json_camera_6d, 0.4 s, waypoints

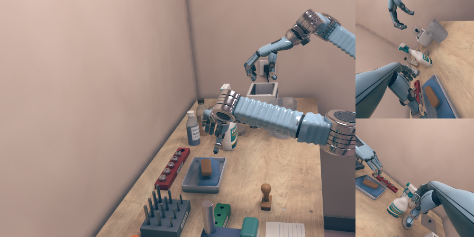R 323 -159 1360, 13 91 38, -94 -1 34, 58, tips 16 52 128, 25 126 127, 7 126 127, -11 127 123, -27 130 106. L 125 71 1203, -19 90 39, -5 39 -92, 108, tips 16 -24 127, 25 -154 127, 6 -154 127, -11 -154 123, -28 -155 104. Camera 714, -13 -92 -38
{"right": {"position": [0.323, -0.159, 1.360], "rotation": [-0.312, 0.405, -0.860, -0.941, -0.007, 0.338], "gripper": 0.058, "thumb": [0.016, 0.052, 0.128], "index": [0.025, 0.126, 0.127], "middle": [0.007, 0.126, 0.127], "ring": [-0.011, 0.127, 0.123], "little": [-0.027, 0.130, 0.106]}, "left": {"position": [0.125, 0.071, 1.203], "rotation": [0.980, 0.198, 0.028, -0.052, 0.390, -0.919], "gripper": 0.108, "thumb": [0.016, -0.024, 0.127], "index": [0.025, -0.154, 0.127], "middle": [0.006, -0.154, 0.127], "ring": [-0.011, -0.154, 0.123], "little": [-0.028, -0.155, 0.104]}}

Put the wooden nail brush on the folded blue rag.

{"right": {"position": [0.323, -0.158, 1.360], "rotation": [-0.313, 0.405, -0.859, -0.941, -0.008, 0.338], "gripper": 0.058, "thumb": [0.017, 0.051, 0.128], "index": [0.025, 0.126, 0.127], "middle": [0.007, 0.126, 0.127], "ring": [-0.011, 0.127, 0.123], "little": [-0.027, 0.130, 0.107]}, "left": {"position": [0.128, 0.067, 1.195], "rotation": [0.981, 0.193, 0.024, -0.055, 0.391, -0.919], "gripper": 0.108, "thumb": [0.016, -0.024, 0.127], "index": [0.025, -0.154, 0.127], "middle": [0.006, -0.154, 0.127], "ring": [-0.011, -0.154, 0.123], "little": [-0.028, -0.155, 0.104]}}
